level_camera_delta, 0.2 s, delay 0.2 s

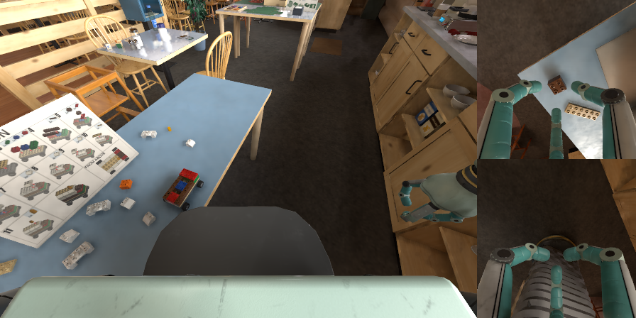R 458 421 154, 0 100 0, 0 0 -100, 24, tips 0 -20 132, 18 10 132, -17 10 133. L -819 494 62, 0 100 0, 39 0 92, 54, tips 0 35 146, 31 -18 146, -30 -18 147. Base. Head 0 52. Camera 1282, 0 78 62, 100 0 0

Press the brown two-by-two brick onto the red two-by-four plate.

R500500500500500500501t500500500i500500500m500500499 L507532502t500500500i500500500m500500500 B500500500 E501500
